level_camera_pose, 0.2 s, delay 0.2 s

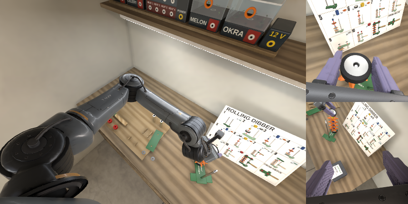R 535 286 -210, -10 69 72, 85 -32 42, 94. L 284 603 190, 67 70 23, 32 0 -95, 56. Base. Camera 839, 0 79 61, 100 0 0
R634572198490569572585468542094 L571651298567570523532500405056 B500500500

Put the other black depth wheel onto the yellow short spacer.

R634571197 L571657297567571523532500405044
